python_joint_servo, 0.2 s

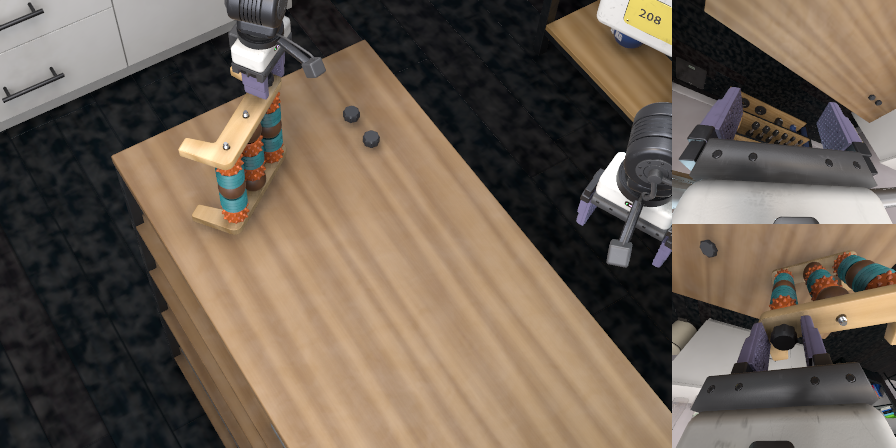R joints 74 77 -71 96 87 -94 100, 471 -515 221, 0 0 -100, 99 16 0, 40. L joints 92 24 -66 96 95 -115 73, 508 89 385, 0 0 -100, 0 -100 0, 94. Torso joints 356. Camera 1292 206 1516, -44 -31 -85, -58 81 0
right.servo_j([1.296, 1.336, -1.238, 1.683, 1.514, -1.643, 1.745])
right.gripper.move(0.040)
left.servo_j([1.604, 0.420, -1.144, 1.672, 1.652, -2.005, 1.276])
left.gripper.move(0.094)
torso.move(0.356)

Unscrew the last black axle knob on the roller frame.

right.servo_j([1.336, 1.339, -1.287, 1.682, 1.523, -1.633, 2.234])
